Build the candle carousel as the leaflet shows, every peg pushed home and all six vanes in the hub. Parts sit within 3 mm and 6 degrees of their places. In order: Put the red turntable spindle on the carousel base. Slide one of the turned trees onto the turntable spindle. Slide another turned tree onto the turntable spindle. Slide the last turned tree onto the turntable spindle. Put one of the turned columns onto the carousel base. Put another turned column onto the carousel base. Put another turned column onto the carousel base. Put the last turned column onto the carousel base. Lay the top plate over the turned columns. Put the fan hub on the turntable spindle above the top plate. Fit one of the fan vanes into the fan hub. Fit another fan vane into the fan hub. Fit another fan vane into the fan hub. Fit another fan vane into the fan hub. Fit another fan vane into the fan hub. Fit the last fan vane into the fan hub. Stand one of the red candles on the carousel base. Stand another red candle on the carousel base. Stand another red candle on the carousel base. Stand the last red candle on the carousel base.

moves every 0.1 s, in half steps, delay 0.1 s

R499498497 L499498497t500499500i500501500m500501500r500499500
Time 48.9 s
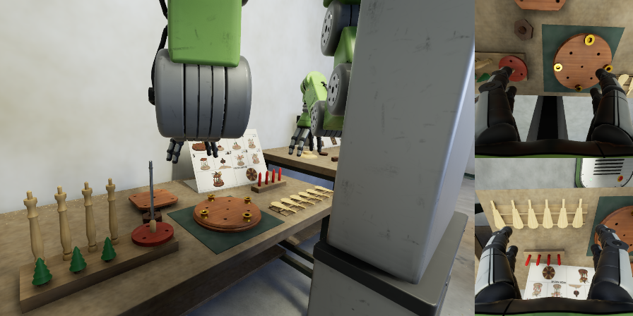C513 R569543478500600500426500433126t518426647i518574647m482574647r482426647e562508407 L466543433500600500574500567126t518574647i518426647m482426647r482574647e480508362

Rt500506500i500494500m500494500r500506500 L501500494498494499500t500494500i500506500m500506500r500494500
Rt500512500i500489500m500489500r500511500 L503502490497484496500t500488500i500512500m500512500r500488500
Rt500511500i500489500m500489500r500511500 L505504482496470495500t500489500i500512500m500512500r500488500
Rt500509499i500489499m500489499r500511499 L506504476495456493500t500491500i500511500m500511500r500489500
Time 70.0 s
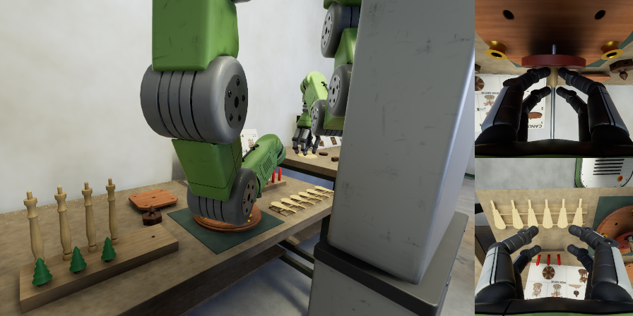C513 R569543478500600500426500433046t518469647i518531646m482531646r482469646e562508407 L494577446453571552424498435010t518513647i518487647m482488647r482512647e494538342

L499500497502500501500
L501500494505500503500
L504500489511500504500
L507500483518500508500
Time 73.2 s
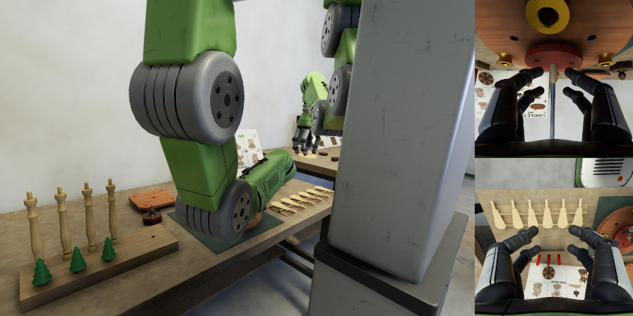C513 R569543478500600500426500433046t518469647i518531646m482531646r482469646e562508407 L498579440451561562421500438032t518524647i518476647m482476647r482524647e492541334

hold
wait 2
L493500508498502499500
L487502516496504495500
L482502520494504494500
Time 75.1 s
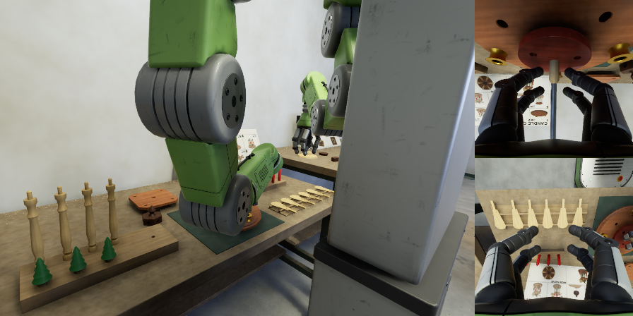C513 R569543478500600500426500433046t518469647i518531646m482531646r482469646e562508407 L493580447456567561419500442030t518523647i518477647m482477647r482523647e492540337

Lt500496499i500505499m500505499r500495499
Lt500493498i500511497m500510497r500490497
Lt500497500i500504500m500504500r500497500
Lt500497499i500504499m500503499r500497499
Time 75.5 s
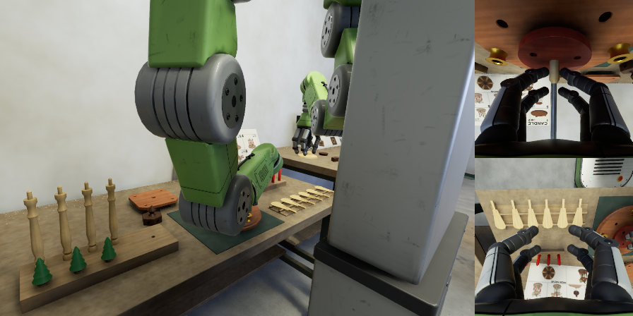C513 R569543478500600500426500433046t518469647i518531646m482531646r482469646e562508407 L493580447456567561419500442013t518515646i518486646m482487645r482513645e492540337

Lt500495498i500508497m500505498r500494498
Lt500492496i500513494m500510496r500489496
hold
Lt500491497i500512495
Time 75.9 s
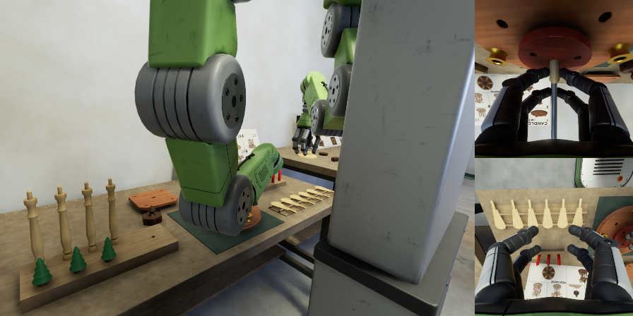C513 R569543478500600500426500433046t518469647i518531646m482531646r482469646e562508407 L493581447456567561419500442011t518514646i518487646m482493643r482506643e492540337

L501498498500496500500
L501498498500492500500
L501500498500488500500
L499500497500484500500
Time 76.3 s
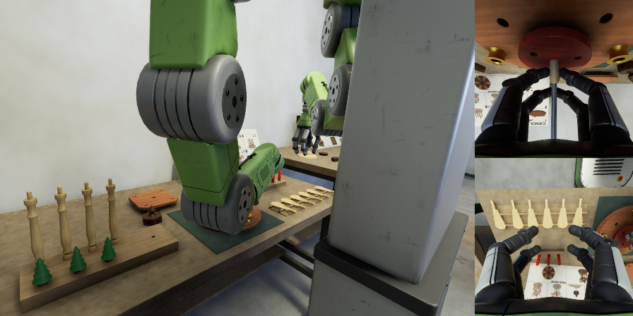C513 R569543478500600500426500433046t518469647i518531646m482531646r482469646e562508407 L493581447453567558422500438011t518514646i518487646m482493643r482506643e493540339

L499500497500482500500
L499500497501482498500
L499502497501486498500
L500502496500490500500
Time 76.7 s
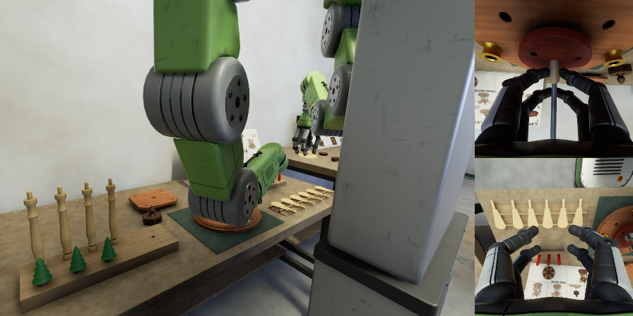C513 R569543478500600500426500433046t518469647i518531646m482531646r482469646e562508407 L493581447448567553429501430011t518514646i518487646m482493643r482506643e495539342

hold
L499502497
hold
hold
hold
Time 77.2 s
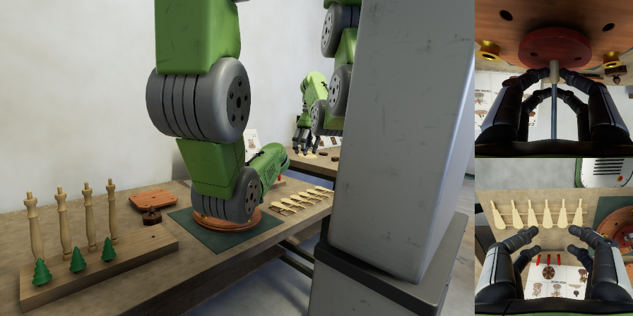C513 R569543478500600500426500433046t518469647i518531646m482531646r482469646e562508407 L493581447446567551431500428011t518514646i518487646m482493643r482506643e496539344

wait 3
L501502498t500496498i500506498m500502499r500498499
Lt499500500i500501500m500501500r500499500
L499500497t500501500i500499500m500499500r500501500
L499500497t500501500i500498500m500498500r500502500
L498498499500500500500t501502500i500498500m500497500r500503500
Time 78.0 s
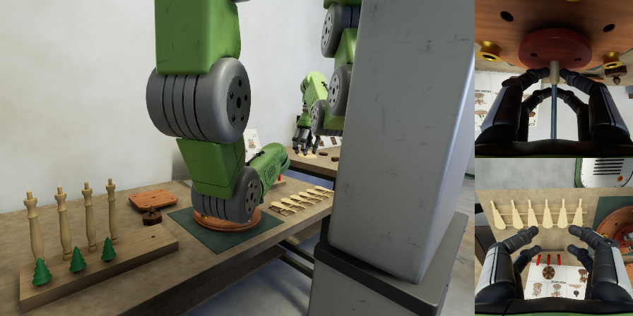C513 R569543478500600500426500433046t518469647i518531646m482531646r482469646e562508407 L493581446446567551431500427014t518516646i518486646m482492644r482507644e496539344

Lt500503500i500497500m500497500r500503500
L501498498t500508500i500491500m500489502r500513502
Lm500487502r500514502
Lm500488502r500512502
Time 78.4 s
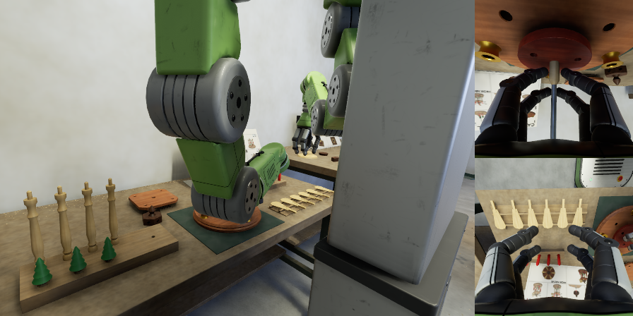C513 R569543478500600500426500433046t518469647i518531646m482531646r482469646e562508407 L493581447446567551431500427025t518521646i518480646m482486644r482514645e496539344

Lt500502500i500497500r500507501
R503498499 L500496496t500499500i500500501m500498501r500502501
R517496503 L509488489
R538492510 L518476480
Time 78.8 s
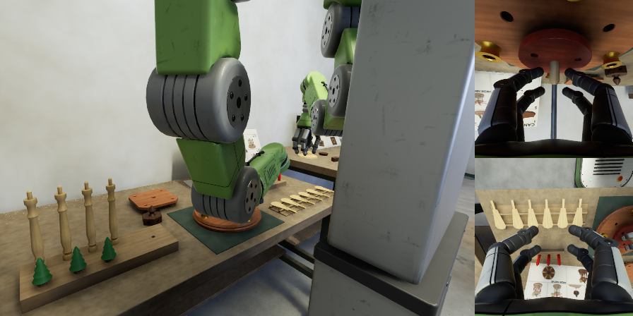C513 R570543479500600500426500433046t518469647i518531646m482531646r482469646e562508407 L493581446446567551431500427032t518524646i518476647m482477646r482523646e496539343

R567488519 L526466466i500501500
R589484529 L527464455497500498500
R603482532 L518470451490500490500
R609480535 L508478449483500481500
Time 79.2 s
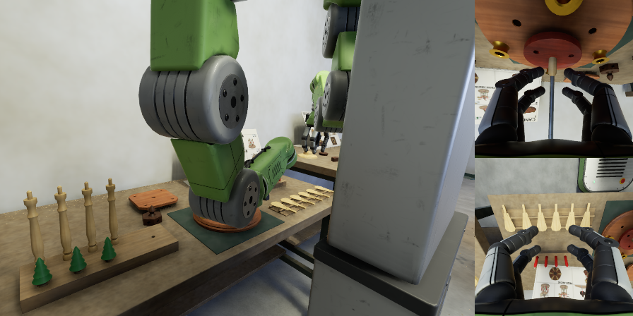C513 R584541483499600499426499433046t518469647i518531646m482531646r482469646e567504415 L498574439447568551431500428030t518523646i518477647m482477646r482523647e495539339

R605482533 L498484442477498476500
R595482530 L491486433473498474500
R582486525 L483490424477500476500
R566486521 L473492416483500481500
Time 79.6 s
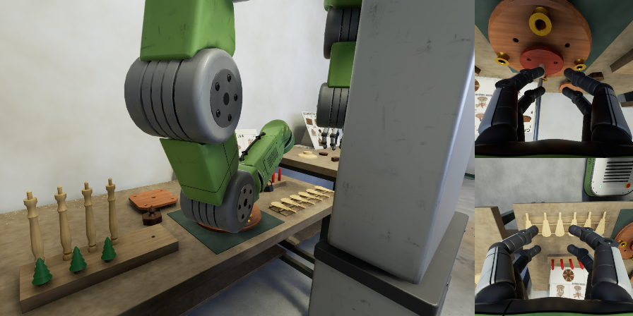C513 R605538490499600499426499433046t518469647i518531646m482531646r482469646e576500425 L498571427460583539431500428030t518523646i518477647m482477646r482523647e491538333

R548490513 L460494407495498497500
R533492507 L450498401506498510500
R515496502 L445502401512498516500
L443504400514500517500
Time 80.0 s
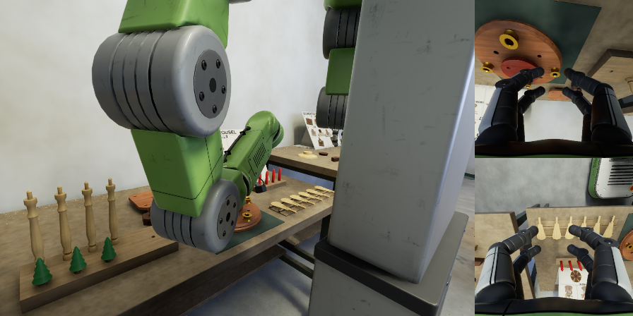C513 R614537493499600499426499433046t518469647i518531646m482531646r482469646e580498428 L491570411462585537431500428030t518523646i518477647m482477646r482523647e485538320

L446506399514500517500
L451508399514498517500
L458510403513498514500
L464510412511500513500
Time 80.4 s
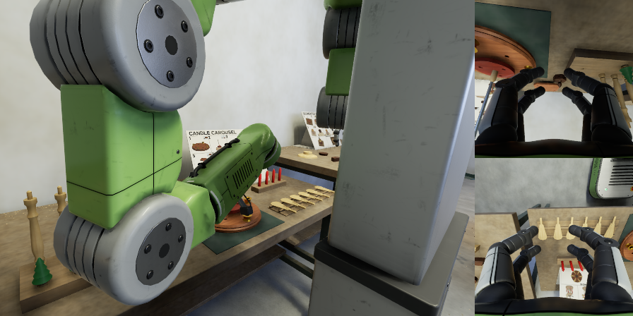C513 R614537493500600500426500433046t518469647i518531646m482531646r482469646e580498429 L479571389452575545431500427030t518523646i518477647m482477646r482523647e467531293

L472510427509500512500
L478508440509500509500
L483506456506498506500
L489504471503498504500
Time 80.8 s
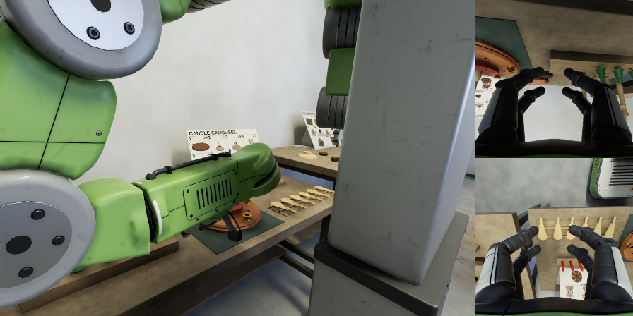C513 R614537493500600500426500433046t518469647i518531646m482531646r482469646e580498429 L474573376448569550431500428030t518523646i518477647m482477646r482523647e453525290

L494502485501500503500
L499502493
L499500497
hold
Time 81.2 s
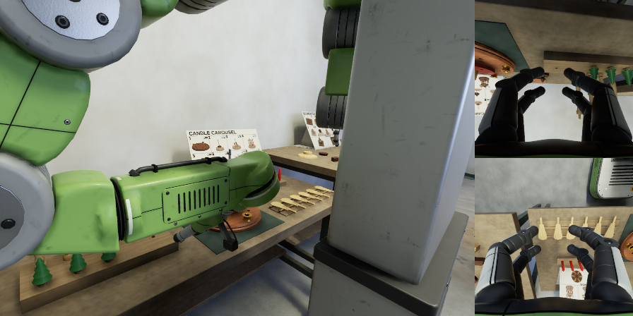C513 R614537493500600500426500433046t518469647i518531646m482531646r482469646e580498429 L473573373446567551431500428030t518523646i518477647m482477646r482523647e447523292

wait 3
R499498497
hold
hold
B498497500
B493487500
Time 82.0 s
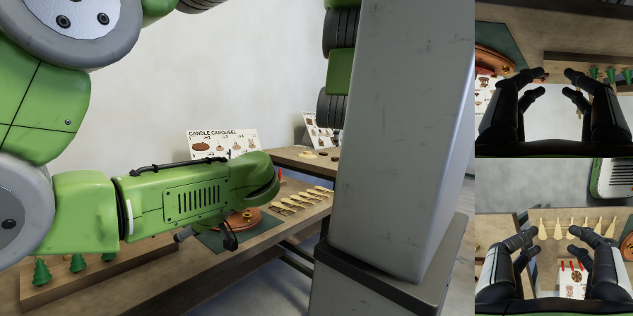C513 R614537493500600500426500433046t518469647i518531646m482531646r482469646e580498429 L473573373446567551431500428030t518523646i518477647m482477646r482523647e447523292

B485474500
B477461500
R517506503 B472453500
B470448500
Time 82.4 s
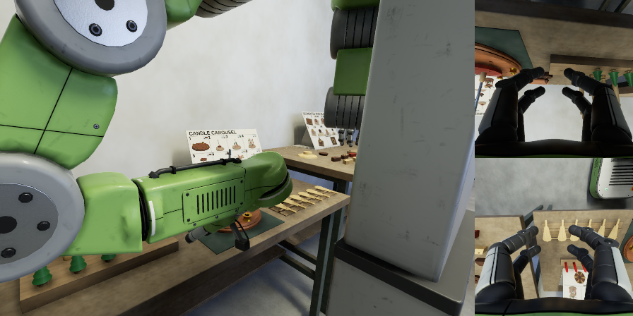C513 R626536495501600500426501433046t518469647i518531646m482531646r482469646e597498432 L484573375447567551431500428030t518523646i518477647m482477646r482523647e463523296

B471449500
B474455500
B480465500
B487478500
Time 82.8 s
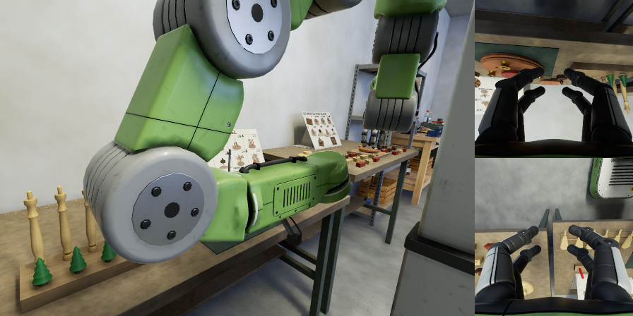C513 R651537501499600500426499433046t518469647i518531646m482531646r482469646e617498436 L509573380446567551431499428030t518523646i518477647m482477646r482523647e484523300

hold
hold
hold
hold
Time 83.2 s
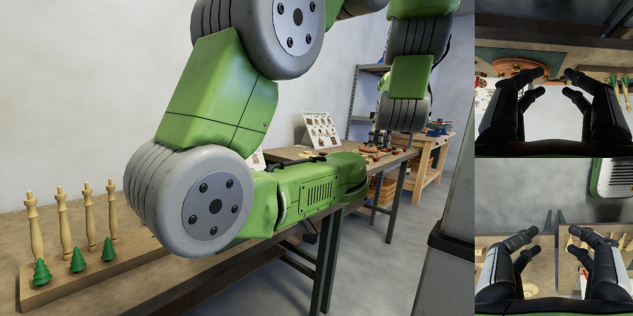C513 R654536501500600500426500433046t518469647i518531646m482531646r482469646e620498436 L512573380446567551431500428030t518523646i518477647m482477646r482523647e486522300

hold
hold
hold
hold
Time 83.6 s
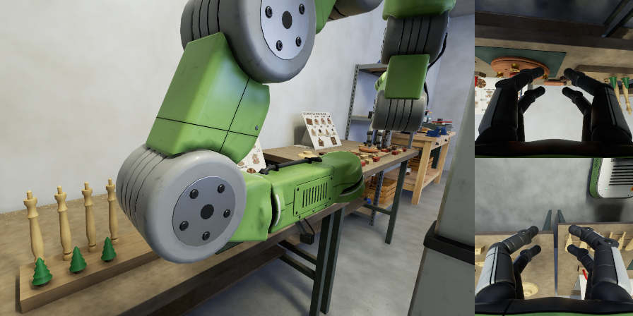C513 R654537502500600500426500433046t518469647i518531646m482531646r482469646e620498437 L512573381446567551431500428030t518523646i518477647m482477646r482523647e487523300

hold
L482498508497498496500
L469494519494496494500
L457492529493492492500
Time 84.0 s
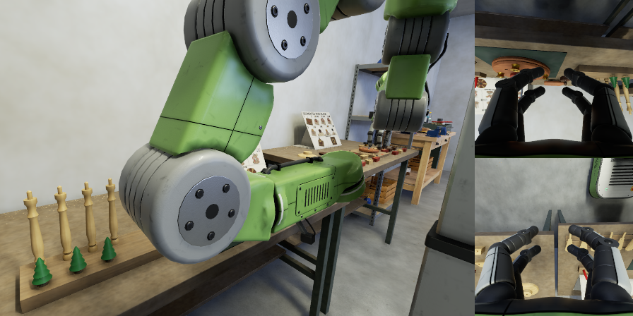C513 R654536501500600500426500433046t518469647i518531646m482531646r482469646e620498437 L511573382447568550431500428030t518523646i518477647m482477646r482523647e489523298

L448490535494492490500
L440488542492490489500
L429484550491490488500e651542538
L416482556490488485500e622552589
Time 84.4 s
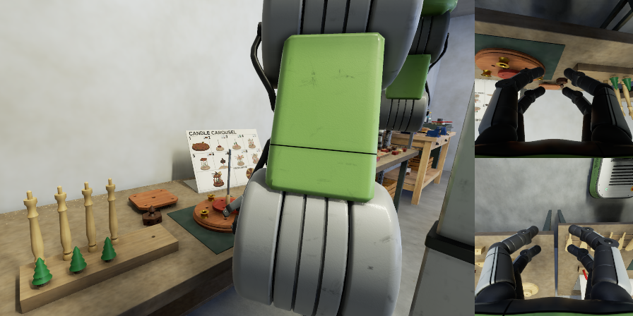C513 R654536501500600500426500433046t518469647i518531646m482531646r482469646e620498437 L499571390449575542436499423030t518523646i518477647m482477646r482523647e524528289

L406482562489488483500e580552627
L402482565487486482500e528546651
L401484564487486482500
L402482562487486482500
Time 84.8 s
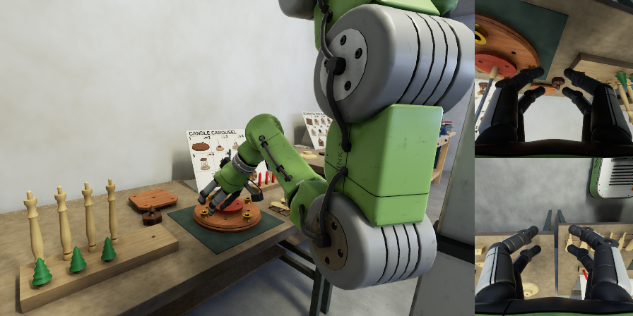C513 R654537502500600500426500433046t518469647i518531646m482531646r482469646e620498437 L481568403455584531444500417030t518523646i518477647m482477646r482523647e533538318

L402482558488486480500
L398482551488484480500
L396486522488480477500
L398492489489476475500
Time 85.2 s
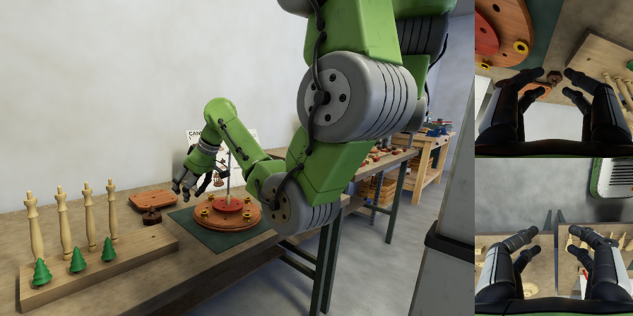C513 R654537502500600500426500433046t518469647i518531646m482531646r482469646e620498437 L461566414466592519453500412030t518523646i518477647m482477646r482523647e519536345

L414502445493474480500
L433508415494472485500
L453512396496472491500
L464514391497474494500
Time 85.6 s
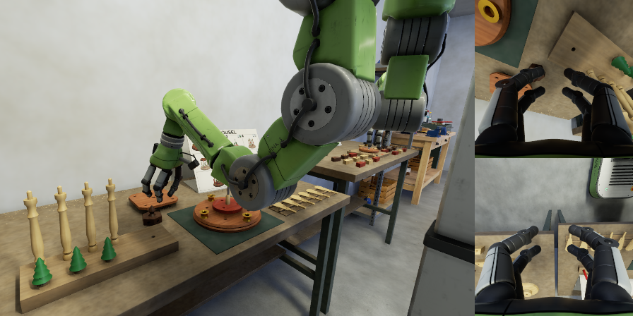C513 R654537502500600500426500433046t518469647i518531646m482531646r482469646e620498437 L444566403476597508470501405030t518523646i518477647m482477646r482523647e511534347

L470516389497478494500
L472516390497480494500
L473518400497480494500
L477522414499480493500
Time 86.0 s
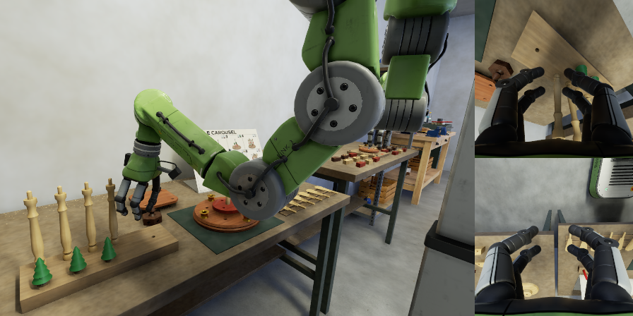C513 R654537501500600500426500433046t518469647i518531646m482531646r482469646e620498437 L438570381480598504485501401030t518523646i518477647m482477646r482523647e512535341

L480532436498486495500
L484542455
L488548477
L490552490499498502500
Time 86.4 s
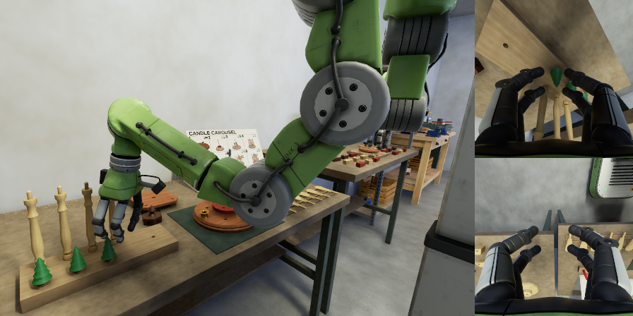C513 R654536501500600500426500433046t518469647i518531646m482531646r482469646e620498437 L434577369483599502493501400030t518523646i518477647m482477646r482523647e512537339

L492544498
L494532499
L498516499
hold
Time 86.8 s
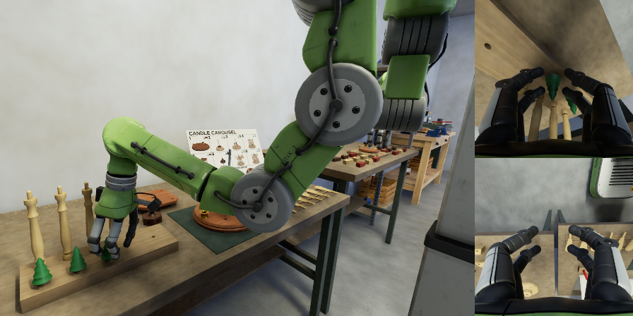C513 R654537502500600500426500433046t518469647i518531646m482531646r482469646e620498437 L432585369483599501494500400030t518523646i518477647m482477646r482523647e513538339

hold
L501500498
hold
hold
hold
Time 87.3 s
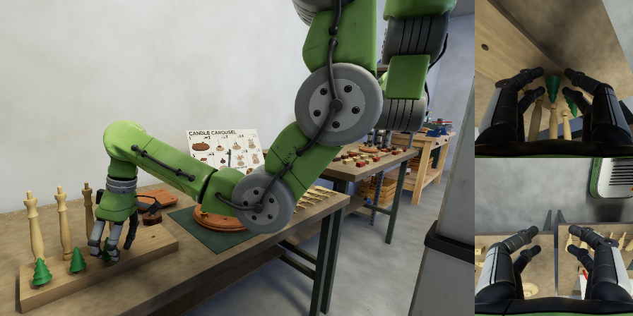C513 R654537502500600500426500433046t518469647i518531646m482531646r482469646e620498437 L432585369483598501494500400030t518523646i518477647m482477646r482523647e513538339

hold
L501498498t500496500i500506500m500504500r500495500
L503498499
Lt500496500m500505500r500495500
Lt500496500i500504500m500505500r500496500
Lt500498500i500504499m500503499r500497499
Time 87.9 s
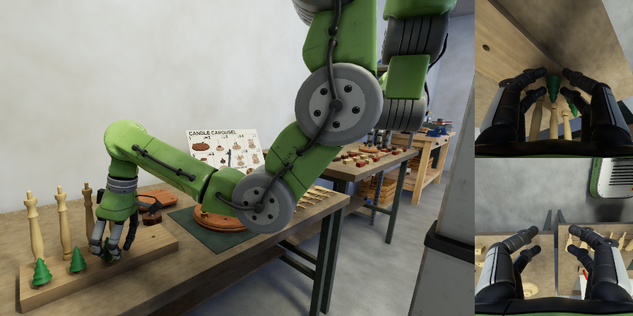C513 R654537501500600500426500433046t518469647i518531646m482531646r482469646e620498437 L432585369483598501494500400020t518519646i518482647m482482646r482518647e513538339

Lt500494498i500511496m500509497r500490497
Lt501500500i500502500m500501500r500499500
Lt500496499i500506498m500508498r500492498
Lt500493498i500510496m500514495r500486495
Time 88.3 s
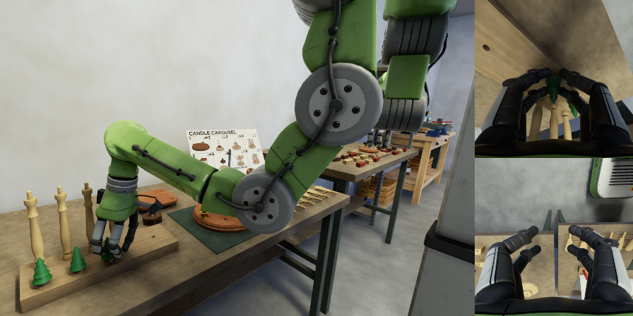C513 R654537502500600500426500433046t518469647i518531646m482531646r482469646e620498437 L432585369483598501494500400010t518515646i518489645m482484646r482516646e513538339

L499498497t500491496i500513494m500517493r500484493
L499490497t500503502i500493503m500500501r500500501
L501480498t500506503r500501501
L501472498i500489504
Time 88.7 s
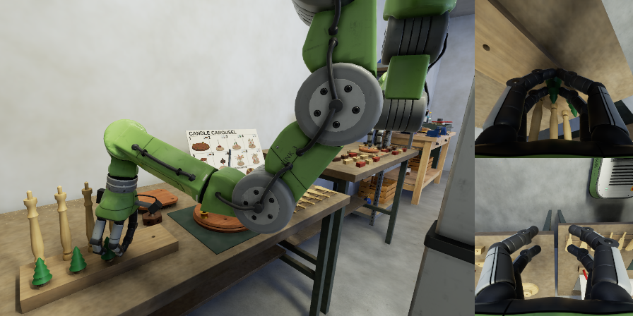C513 R654537502500600500426500433046t518469647i518531646m482531646r482469646e620498437 L432585369483598501494500400000t518510644i518496643m482485646r482515646e513538339

L499468497
L499472497
L499482497m500502499r500499499
L501490498
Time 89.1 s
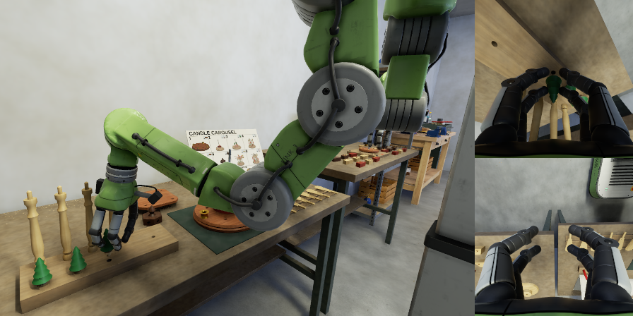C513 R654537502500600500426500433046t518469647i518531646m482531646r482469646e620498437 L432578369482598501494500400014t518515647i518485647m482484647r482516647e512537339

hold
Lr500498499
Lm500502499
hold
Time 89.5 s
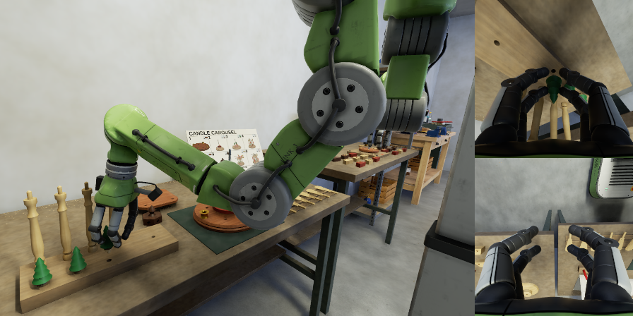C513 R654537502500600500426500433046t518469647i518531646m482531646r482469646e620498437 L433578369483598501494500400015t518515647i518485647m482484647r482516647e512536339

hold
Lr500497500
hold
hold
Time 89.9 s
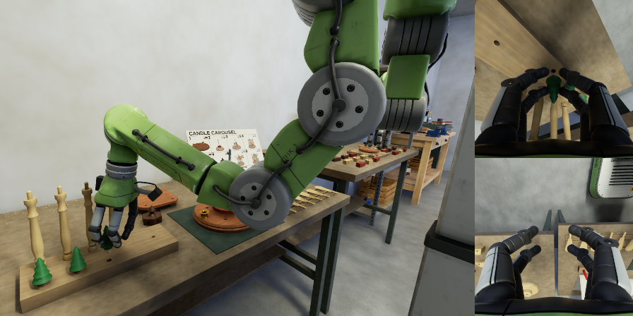C513 R654536502500600500426500433046t518469647i518531646m482531646r482469646e620498437 L433578369483598501494500400015t518515647i518485647m482484647r482516647e512536339

Lr500497499
L500500500500502500500m500503500
L505500507500512500500
L513498518500526500500m500503499
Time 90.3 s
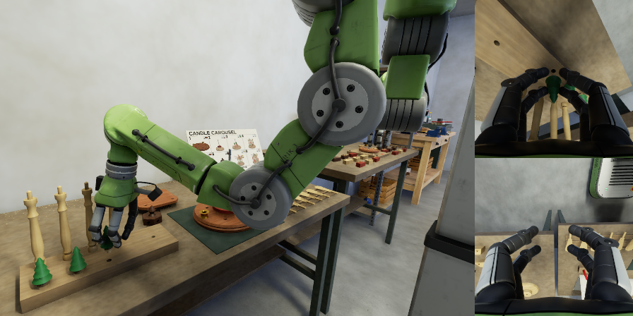C513 R654536501500600500426500433046t518469647i518531646m482531646r482469646e620498437 L433578369483598501493500400015t518515647i518485647m482484647r482516647e512536339

L521496532500542500500r500497499
L529496543500556500500m500504499
L534496551501566498500
L534494553503570499500m500504499
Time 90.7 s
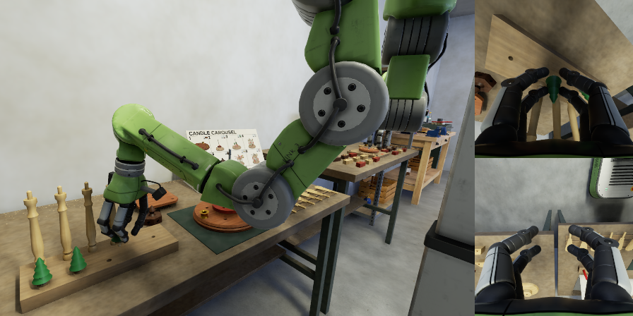C513 R654536501500600500426500433046t518469647i518531646m482531646r482469646e620498437 L437577377484599506461500408015t518515647i518485647m482484647r482516647e514536340

L533494555503570499500
L533496555500570500500r500497498
L533496555500570500500m500504498
L533494555502570501500r500496498
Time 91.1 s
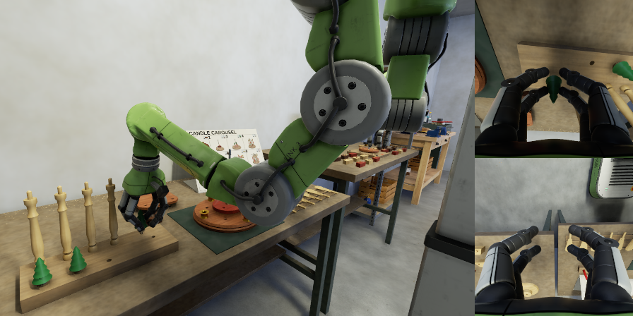C513 R654537502500600500426500433046t518469647i518531646m482531646r482469646e620498437 L445576389489599513422500438015t518515647i518485647m482484647r482516647e514535341

L534494553503570499500r500496499
L532494554503570499500
L533494555501570498500
L533494555500570500500
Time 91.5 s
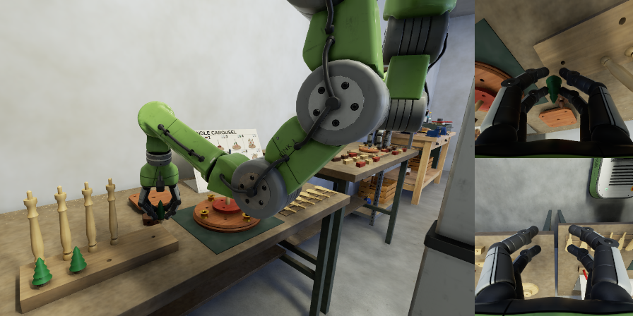C513 R654537502500600500426500433046t518469647i518531646m482531646r482469646e620498437 L452575400497598517401500483015t518515647i518485647m482485646r482516646e512533345

L533494555502570501500
L533496555503570499500r500495499
L533494555501570498500
L531494556500570500500
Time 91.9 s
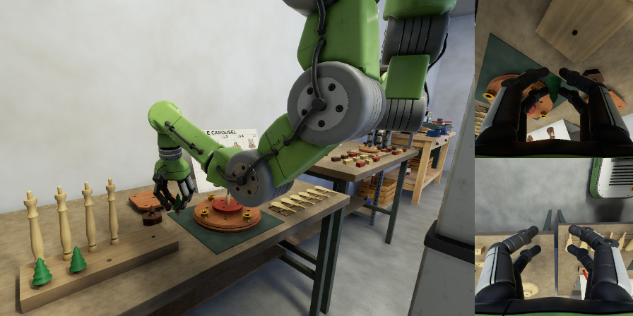C513 R654537502500600500426500433046t518469647i518531646m482531646r482469646e620498437 L459575412506598516405500532015t518515647i518485647m482485646r482516647e509531351

L532494557502570501500
L533494555503570499500m500504499
L533494555501570498500
L533494555501570498500
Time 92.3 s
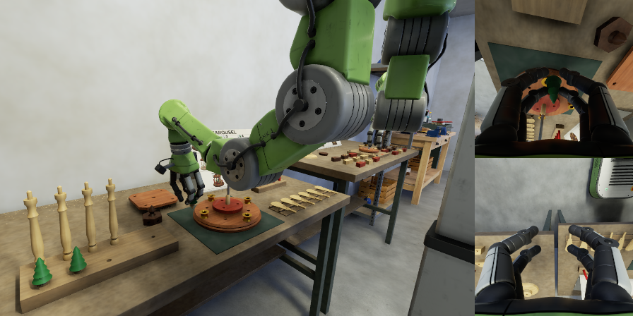C513 R654537502500600500426500433046t518469647i518531646m482531646r482469646e620498437 L466574424513598511433500574015t518515647i518485647m482484647r482515647e506526360

L533492555503570499500
L535492556503570499500
L534494558502570501500
L534494558502570501500
